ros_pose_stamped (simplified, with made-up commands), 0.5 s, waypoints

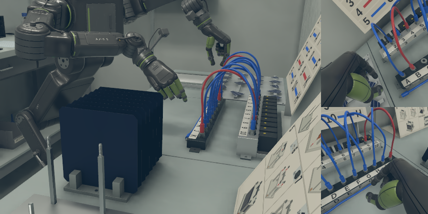R 565 -147 88, 34 48 -81, 82 -57 1, 8, tips 15 31 124, 15 63 126, 6 43 74, -10 40 66, -22 39 59. L 556 115 156, -1 4 -100, -96 -28 0, 7, tips 15 -31 124, 15 -63 126, 6 -43 74, -10 -40 66, -21 -39 60. Base. Camera 1102 -1060 391, -53 79 -31, 83 56 2
right_pose: {position: {x: 0.5647, y: -0.1467, z: 0.0875}, orientation: {x: -0.843, y: -0.442, z: -0.275, w: 0.139}}
right_gripper: {position: 0.0077}
right_thumb: {thumb_x: 0.0150, thumb_y: 0.0306, thumb_z: 0.1245}
right_index: {index_x: 0.0151, index_y: 0.0633, index_z: 0.1256}
right_middle: {middle_x: 0.0064, middle_y: 0.0432, middle_z: 0.0738}
right_ring: {ring_x: -0.0096, ring_y: 0.0405, ring_z: 0.0663}
right_little: {little_x: -0.0217, little_y: 0.0392, little_z: 0.0593}
left_pose: {position: {x: 0.5561, y: 0.1154, z: 0.1556}, orientation: {x: -0.799, y: 0.601, z: 0.016, w: 0.011}}
left_gripper: {position: 0.0072}
left_thumb: {thumb_x: 0.0148, thumb_y: -0.0307, thumb_z: 0.1243}
left_index: {index_x: 0.0152, index_y: -0.0627, index_z: 0.1256}
left_middle: {middle_x: 0.0065, middle_y: -0.0430, middle_z: 0.0738}
left_ring: {ring_x: -0.0098, ring_y: -0.0400, ring_z: 0.0661}
left_little: {little_x: -0.0215, little_y: -0.0390, little_z: 0.0596}
base: {forward: 0.0000, left: 0.0000, turn_left: 0.000}

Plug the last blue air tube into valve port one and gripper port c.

right_pose: {position: {x: 0.6013, y: -0.2103, z: 0.0567}, orientation: {x: -0.814, y: -0.488, z: -0.271, w: 0.161}}
right_gripper: {position: 0.0074}
right_thumb: {thumb_x: 0.0149, thumb_y: 0.0308, thumb_z: 0.1244}
right_index: {index_x: 0.0150, index_y: 0.0638, index_z: 0.1254}
right_middle: {middle_x: 0.0062, middle_y: 0.0434, middle_z: 0.0741}
right_ring: {ring_x: -0.0097, ring_y: 0.0404, ring_z: 0.0657}
right_little: {little_x: -0.0215, little_y: 0.0392, little_z: 0.0594}
left_pose: {position: {x: 0.4957, y: 0.0843, z: 0.1290}, orientation: {x: -0.795, y: 0.593, z: 0.105, w: 0.076}}
left_thumb: {thumb_x: 0.0147, thumb_y: -0.0306, thumb_z: 0.1243}
left_index: {index_x: 0.0147, index_y: -0.0624, index_z: 0.1254}
left_middle: {middle_x: 0.0064, middle_y: -0.0431, middle_z: 0.0740}
left_ring: {ring_x: -0.0099, ring_y: -0.0398, ring_z: 0.0661}
left_little: {little_x: -0.0213, little_y: -0.0390, little_z: 0.0597}
base: {forward: 0.0000, left: 0.0001, turn_left: 0.000}
